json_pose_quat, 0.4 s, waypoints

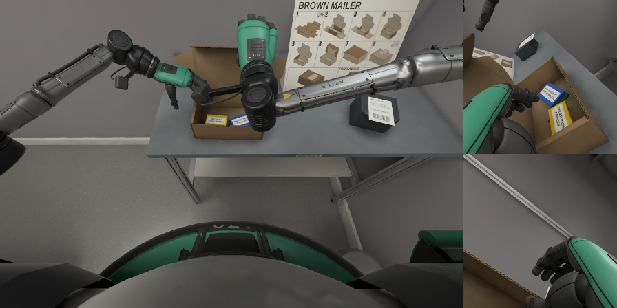R 518 -30 283, 84 1 -54, 54 0 84, 28, tips 15 25 124, 21 68 126, 4 69 125, -12 69 121, -27 71 109. L 512 127 109, 0 -24 -97, 0 97 -24, 96, tips 15 12 123, 21 -106 124, 4 -106 125, -12 -106 122, -27 -99 105. Base. Head 0 57. Camera 91 0 514, 50 0 -87, 0 -100 0
{"right": {"position": [0.518, -0.030, 0.283], "rotation": [0.336, 0.620, 0.622, 0.342], "gripper": 0.028, "thumb": [0.015, 0.025, 0.124], "index": [0.021, 0.068, 0.126], "middle": [0.004, 0.069, 0.125], "ring": [-0.012, 0.069, 0.121], "little": [-0.027, 0.071, 0.109]}, "left": {"position": [0.512, 0.127, 0.109], "rotation": [0.002, 0.001, 0.993, -0.119], "gripper": 0.096, "thumb": [0.015, 0.012, 0.123], "index": [0.021, -0.106, 0.124], "middle": [0.004, -0.106, 0.125], "ring": [-0.012, -0.106, 0.122], "little": [-0.027, -0.099, 0.105]}, "base": [0.000, 0.000, 0.000], "head": [0.001, 0.999]}

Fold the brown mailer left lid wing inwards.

{"right": {"position": [0.530, -0.050, 0.276], "rotation": [0.274, 0.644, 0.645, 0.307], "gripper": 0.032, "thumb": [0.015, 0.023, 0.124], "index": [0.021, 0.070, 0.126], "middle": [0.004, 0.071, 0.125], "ring": [-0.012, 0.071, 0.121], "little": [-0.027, 0.073, 0.109]}, "left": {"position": [0.485, 0.142, 0.133], "rotation": [-0.010, -0.121, 0.986, -0.117], "gripper": 0.066, "thumb": [0.015, -0.009, 0.124], "index": [0.021, -0.087, 0.125], "middle": [0.004, -0.088, 0.125], "ring": [-0.012, -0.087, 0.122], "little": [-0.028, -0.083, 0.110]}}
